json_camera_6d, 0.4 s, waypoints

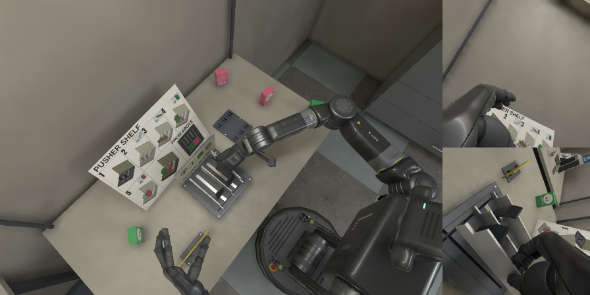R 11 60 948, -30 0 96, -65 73 -20, 0, tips 15 41 124, 23 55 125, 6 54 125, -10 43 56, -22 42 51. L -90 232 612, 9 -86 50, 89 30 35, 96, tips 15 12 123, 21 -106 124, 4 -106 125, -13 -107 122, -28 -104 102. Base. Camera 995, 0 -37 -93
{"right": {"position": [0.011, 0.060, 0.948], "rotation": [0.702, 0.678, 0.216, -0.648, 0.735, -0.201], "gripper": 0.000, "thumb": [0.015, 0.041, 0.124], "index": [0.023, 0.055, 0.125], "middle": [0.006, 0.054, 0.125], "ring": [-0.010, 0.043, 0.056], "little": [-0.022, 0.042, 0.051]}, "left": {"position": [-0.090, 0.232, 0.612], "rotation": [0.447, -0.417, -0.791, 0.890, 0.299, 0.346], "gripper": 0.096, "thumb": [0.015, 0.012, 0.123], "index": [0.021, -0.106, 0.124], "middle": [0.004, -0.106, 0.125], "ring": [-0.013, -0.107, 0.122], "little": [-0.028, -0.104, 0.102]}, "base": [0.000, 0.000, 0.000]}

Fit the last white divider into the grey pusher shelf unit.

{"right": {"position": [0.009, 0.066, 0.964], "rotation": [0.702, 0.672, 0.235, -0.648, 0.740, -0.180], "gripper": 0.000, "thumb": [0.017, 0.065, 0.114], "index": [0.021, 0.044, 0.120], "middle": [0.006, 0.042, 0.118], "ring": [-0.010, 0.043, 0.055], "little": [-0.021, 0.041, 0.051]}, "left": {"position": [-0.089, 0.232, 0.611], "rotation": [0.449, -0.415, -0.791, 0.889, 0.299, 0.347], "gripper": 0.096, "thumb": [0.015, 0.012, 0.123], "index": [0.021, -0.106, 0.124], "middle": [0.004, -0.106, 0.125], "ring": [-0.013, -0.107, 0.122], "little": [-0.028, -0.104, 0.102]}, "base": [0.000, 0.000, 0.000]}
